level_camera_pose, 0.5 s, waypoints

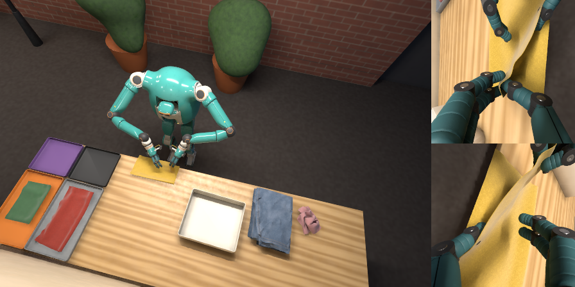R -332 1645 719, 44 70 -57, 12 -67 -73, 46, tips 0 -32 145, 12 31 147, -12 31 147. L -231 1599 697, -47 70 -53, 17 66 73, 0, tips 0 4 146, 12 -5 147, -12 -2 147. Base. Camera 2483, 5 87 48, 100 -5 0
R417911430544570443512433427046t500500500i500500500m500500500 L442900424453570447517566573000t500500500i500500500m500500500 B500500500

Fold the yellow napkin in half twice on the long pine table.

R410911432540570440507433426046 Lt500473482i500521488m500521488
